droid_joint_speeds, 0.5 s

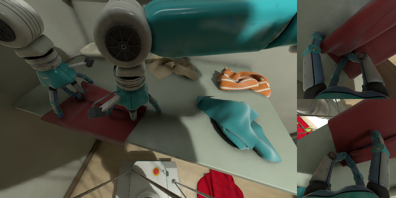R joints 60 10 -80 94 57 -85 91, 309 43 790, 1 5 -100, 100 8 2, 0, tips 0 -6 121, 76 0 122, 0 3 119, -76 0 122. L joints 89 50 -125 111 -104 41 -23, 373 250 787, 0 0 -100, -27 -96 0, 0, tips 0 7 121, 75 0 122, 0 -4 119, -76 0 122. Torso joints 470. Base. Head 0 52. Camera 152 0 1056, 61 0 -79, 0 -100 0

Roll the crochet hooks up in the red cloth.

[0.02, 0.01, 0.03, 0.08, 0.02, -0.06, 0.05, 0.77, 0.000, -0.067, 0.035, 0.030, 0.000, -0.020, 0.000, 0.081, 0.050, -0.032, 0.000, -0.023, 0.05, 0.04, 0.01, 0.02, 0.08, 0.02, -0.07, 0.78, 0.000, 0.060, 0.032, 0.035, 0.000, -0.022, 0.000, -0.081, 0.049, -0.030, 0.000, -0.020, 0.000, 0.000, 0.000, 0.000, 0.00, 0.00]
